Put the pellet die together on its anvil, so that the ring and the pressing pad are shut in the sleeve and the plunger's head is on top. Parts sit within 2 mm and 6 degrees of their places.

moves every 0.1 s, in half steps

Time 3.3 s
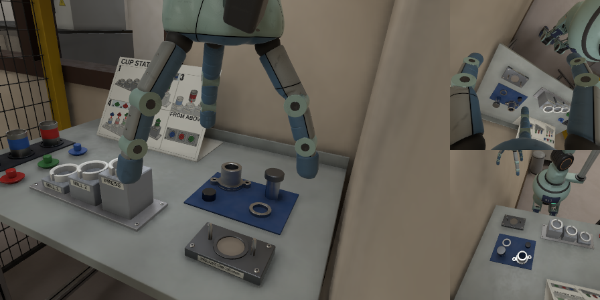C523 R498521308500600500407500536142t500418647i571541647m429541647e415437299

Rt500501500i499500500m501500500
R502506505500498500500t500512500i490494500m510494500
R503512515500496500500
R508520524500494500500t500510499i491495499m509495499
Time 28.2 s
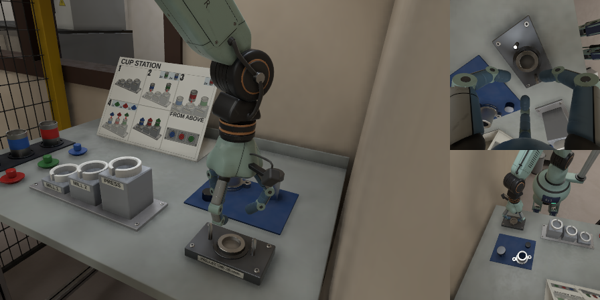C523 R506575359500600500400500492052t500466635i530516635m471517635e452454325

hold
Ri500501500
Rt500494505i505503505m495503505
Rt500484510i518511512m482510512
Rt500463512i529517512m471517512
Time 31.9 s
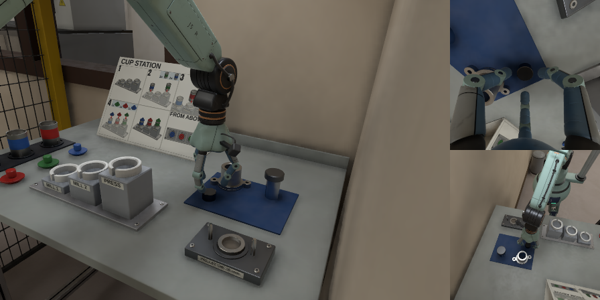C523 R494584401500600500400500492051t500466647i529517647m471517647e451469346

R501508503
hold
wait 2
R500506500t500502499i498498499m502499499
R498516499t500507498i492495498m508496498
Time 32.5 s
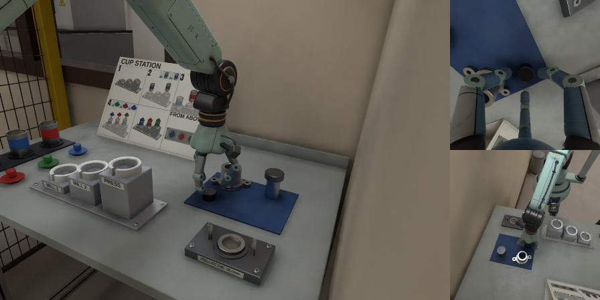C523 R494585402500600500400500492051t500466647i529517647m471517646e452469347

R498522499t500502499i498498499m502499499
R500524500t500506499i493496498m507496498
R500522500t500500501i499500500m501499500
R500518500t500505499i493496498m507496498
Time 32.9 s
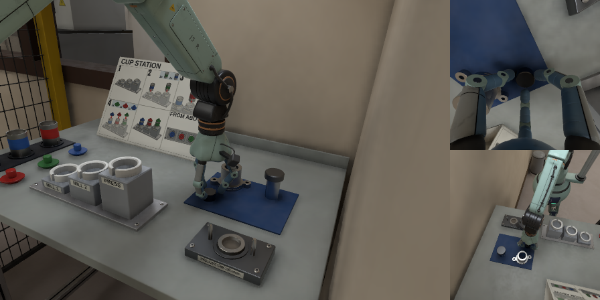C523 R494590401500600500400500492037t500472645i522513645m478513645e453472348

R500512500t500500501i500500501m500500501
Rt500499501i504502502m496502502
Rt500497501i505503502
hold
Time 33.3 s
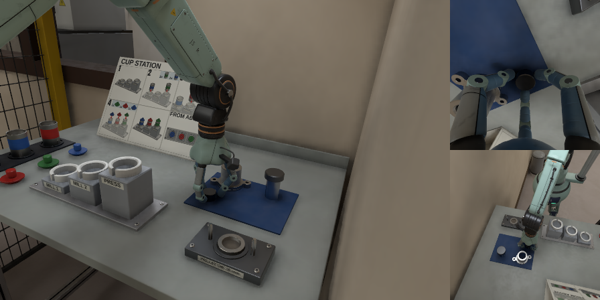C523 R494591401500600500400500492041t500471646i524514646m476514646e453473349

Rt500505500i496498500m503498500
Rt500505500i496498500
Rt500505500i496497500m504498500
Rt500505500i496497500m504498500
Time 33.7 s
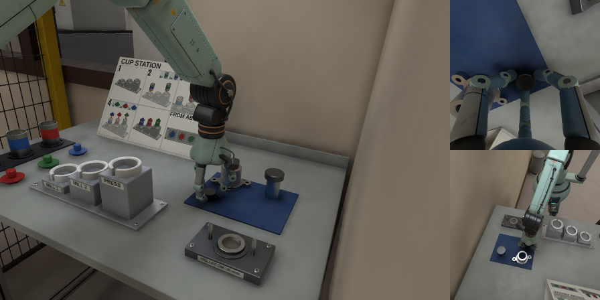C523 R494591401500600500400500492034t500475646i522513647m478512646e453473349

Ri496497500m504498500
Rt500499500i500500499m504498500
Rt500502499i498499499m501500500
Rt500506498i493496497m504497498
Rt500509497i490494496m507496496
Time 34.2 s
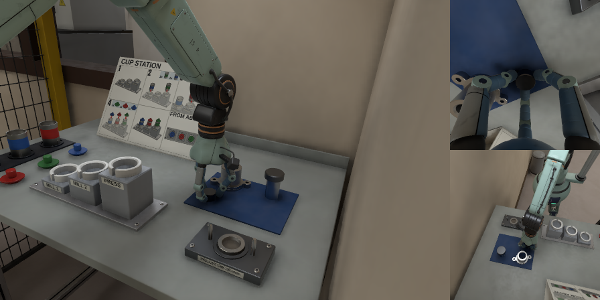C523 R494591401500600500400500492031t500477647i521512647m481511647e453473349

hold
hold
hold
R500496500
R500492500
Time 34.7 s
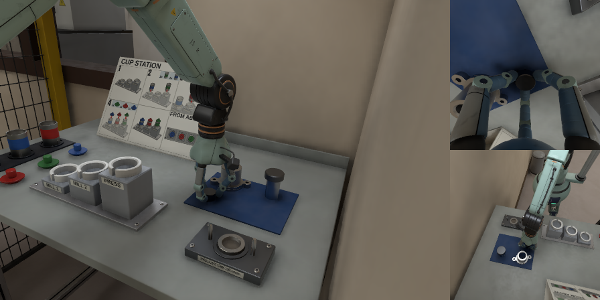C523 R494591401500600500400500492030t500478647i521512647m481511646e453472349

R500488500
R500488500
R500492500
hold
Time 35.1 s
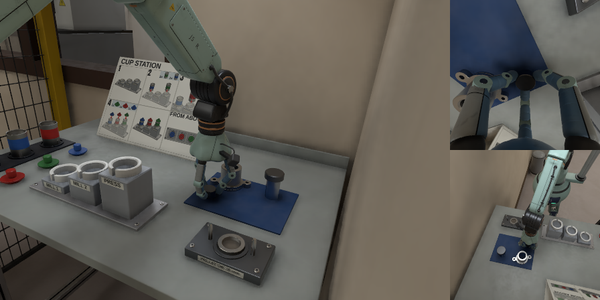C523 R494589401500600500400500492030t500478647i520512647m481511646e453471348

Rt500508497i490492496m508495497
Rt500509496i489492495m510494496
R500496500t500510496i489491495
R500490500
R501482498
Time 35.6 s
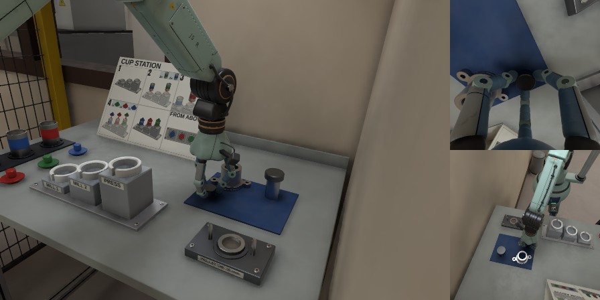C523 R494588402500600500400500492029t500478647i520512647m482511646e453471348

R501476494
R503470490
R505470482
R508468477
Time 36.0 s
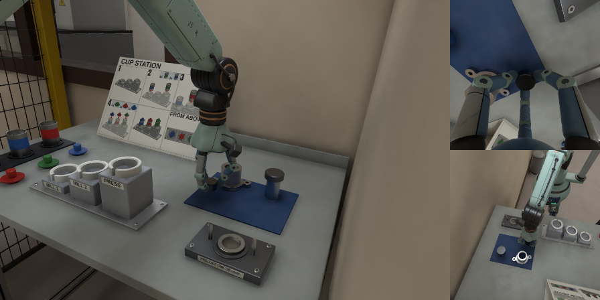C523 R495582399500600500400500492029t500478647i521512647m482511646e451467345

R509472469
R509474462
R510478455
R512480452
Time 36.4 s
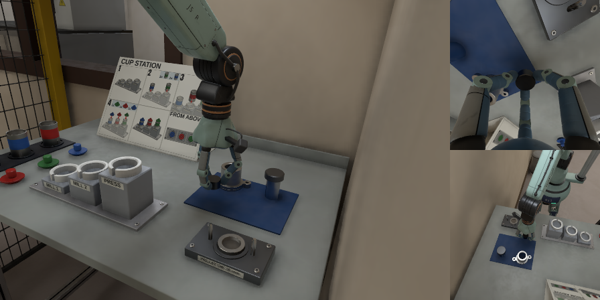C523 R497577391500600501400500492029t500478647i521512647m482511646e450462339

R514486451
R515488449
R516490447
R517494446
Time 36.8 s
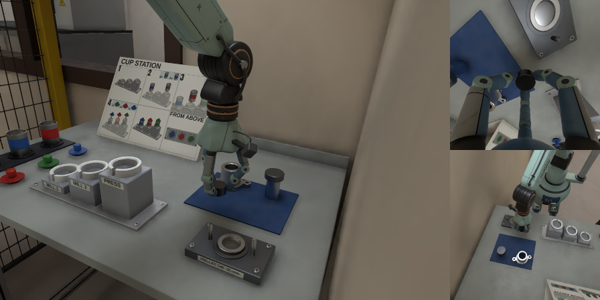C523 R500574380500600501400500492029t500478647i521512647m482511646e450457333

R517496446
R516498447
R516500447
R513502448
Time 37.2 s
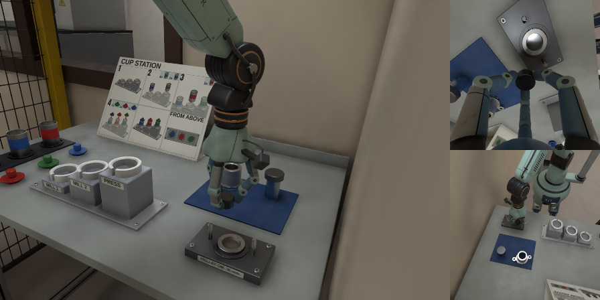C523 R504574368500600501400500492029t500478647i521512647m482511646e451455328

R512508452
R511512456498500499500
R511518465
R508524472
